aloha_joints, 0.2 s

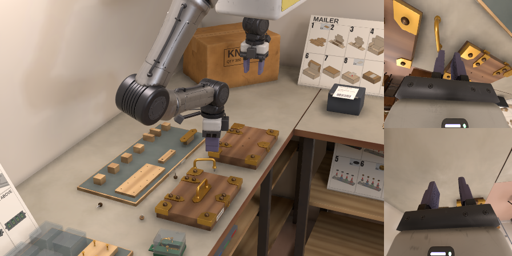R joints 46 80 -114 123 32 -45 -24, 184 -400 949, 0 1 -100, -100 -9 0, 43. L joints 20 35 -102 118 12 -79 -61, 109 109 879, 1 -1 -100, 36 -93 2, 17. Torso joints 588. Base. Camera -539 1464 1648, 42 -80 -43, -89 -46 -1
[0.347, 0.612, -1.782, 2.054, 0.217, -1.382, -1.065, 0.18, 0.797, 1.388, -1.990, 2.147, 0.553, -0.786, -0.421, 0.46, 0.588, 0.000, 0.000, 0.000]

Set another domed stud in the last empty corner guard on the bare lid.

[0.380, 0.729, -1.742, 2.090, 0.263, -1.313, -1.059, 0.18, 0.797, 1.388, -1.990, 2.147, 0.553, -0.787, -0.420, 0.46, 0.588, 0.000, 0.000, -0.001]
